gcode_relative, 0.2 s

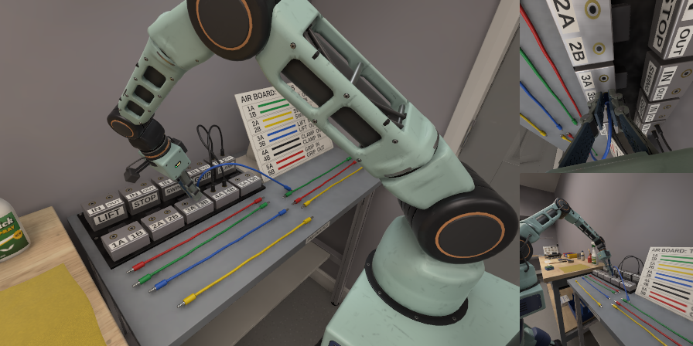R 570 19 67, 1 -46 -89, 100 3 0, 11. Base. Camera 42 395 518, 53 -67 -52, -77 -64 4

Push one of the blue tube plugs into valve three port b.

G91 G1 X0.1 Y-0.1 Z1.0 A0.0 B0.0 C0.0 S0.0
